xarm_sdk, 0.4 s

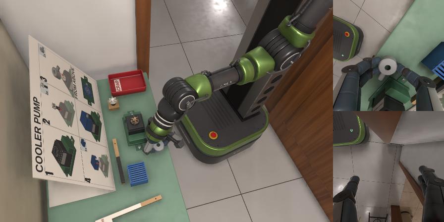R 452 -357 714, 0 0 -100, 100 0 0, 126, tips 0 -75 146, 12 74 147, -12 74 147. L 588 252 798, 0 0 -100, 94 34 0, 30, tips 0 23 145, 12 -24 146, -12 -23 146. Camera 780 554 1624, -29 -42 -86, -89 45 8
right.set_servo_cartesian([452.5, -356.8, 713.8, -179.9, 0.0, 90.0])
right.set_gripper_position(850)
right.move_thumb(0.0, -74.8, 145.6)
right.move_index(11.5, 73.6, 146.7)
right.move_middle(-11.5, 73.6, 146.7)
left.set_servo_cartesian([588.1, 252.4, 798.3, 180.0, -0.3, 109.8])
left.set_gripper_position(200)
left.move_thumb(0.0, 23.4, 144.7)
left.move_index(11.5, -24.1, 146.2)
left.move_middle(-11.5, -22.7, 146.3)

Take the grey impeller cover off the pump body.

right.set_servo_cartesian([452.6, -356.8, 713.9, -180.0, 0.0, 90.0])
left.set_servo_cartesian([588.1, 252.3, 797.7, 179.9, -0.3, 109.8])
left.set_gripper_position(275)
left.move_thumb(0.0, 30.9, 144.9)
left.move_index(11.5, -31.6, 146.4)
left.move_middle(-11.5, -30.6, 146.4)
